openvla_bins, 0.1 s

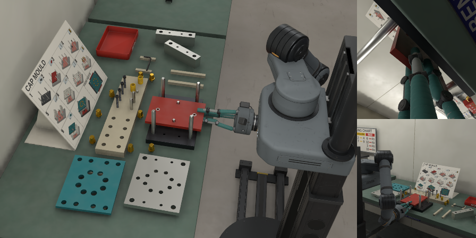R 82 -20 1835, -98 -16 7, -7 71 70, 20. Base. Camera 1304, 4 -72 -70

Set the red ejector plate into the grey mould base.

128 128 128 128 128 128 1 128 128 128
